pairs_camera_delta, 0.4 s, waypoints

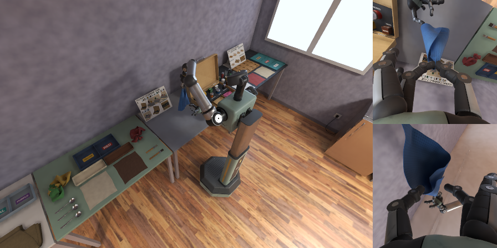R 52 -191 1970, -82 -21 -53, 22 74 -64, 41, tips 0 -31 144, 23 98 133, 0 27 146, -23 98 133. L -27 -373 1744, -10 58 80, -56 63 -53, 0, tips 0 8 143, 23 -77 145, 0 -4 144, -23 -77 145. Base. Camera 1618, -1 -65 -76

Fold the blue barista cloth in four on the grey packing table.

R: position x=-7 y=+0 z=+1 rotation rx=-0.6 ry=-2.2 rz=+1.2 grip=-11 thumb thumb_x=+0 thumb_y=+7 thumb_z=-1 index index_x=+0 index_y=+4 index_z=-3 middle middle_x=+0 middle_y=-9 middle_z=-2 ring ring_x=+0 ring_y=+4 ring_z=-4 | L: position x=+0 y=-1 z=-1 rotation rx=+0.1 ry=+0.0 rz=+0.2 thumb thumb_x=+0 thumb_y=-15 thumb_z=-8 index index_x=+0 index_y=+0 index_z=+0 middle middle_x=+0 middle_y=+23 middle_z=-14 ring ring_x=+0 ring_y=+0 ring_z=+0 | base forward=+0 left=+0 turn_left=+0.0
